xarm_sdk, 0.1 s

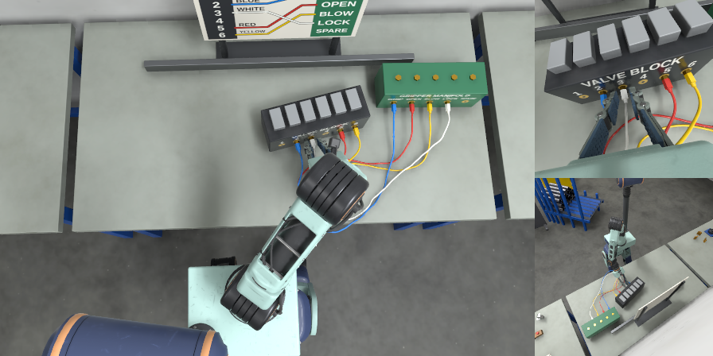R 437 -182 68, 64 14 -75, 23 -97 1, 25. Base. Camera 77 -34 1352, 20 -1 -98, -3 -100 0
arm.set_servo_cartesian([437.2, -182.1, 67.8, 179.2, -41.0, 13.7])
arm.set_gripper_position(152)
base.move(0.0, 0.0, 0.0)

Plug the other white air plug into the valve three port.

arm.set_servo_cartesian([431.7, -183.4, 77.8, 179.2, -40.9, 13.7])
base.move(0.1, 0.0, 0.0)
